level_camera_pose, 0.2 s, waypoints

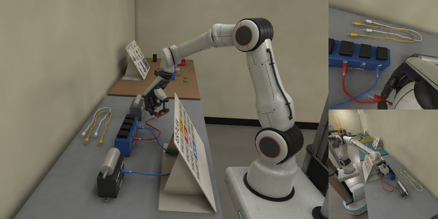R -8 532 1116, 28 92 -27, -78 38 49, 0, tips 25 51 154, 26 79 156, 9 64 89, -14 61 80, -31 59 73. Base. Camera 1509, 1 41 91, 100 -3 0
R498633529528592473422538549000t500500500i500500500m500500500r500500500l500500500 B500500500

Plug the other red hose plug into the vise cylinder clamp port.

R488630519527593475434536565000t504523488i505478486r500500499l501500500 B500500501
